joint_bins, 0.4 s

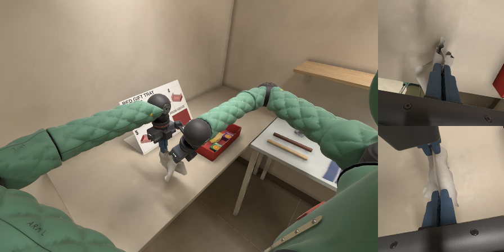R joints 84 29 -87 132 59 -94 90, 590 35 163, 44 7 -89, 18 -98 1, 2. L joints 94 36 -95 114 -85 86 87, 672 48 161, -6 -2 -100, 17 -99 1, 3. Torso joints 624. Base. Camera 150 326 701, 64 -50 -58, -60 -80 3

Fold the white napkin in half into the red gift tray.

127 143 130 129 128 139 113 4 130 116 125 116 130 129 132 6 128 128 128 128
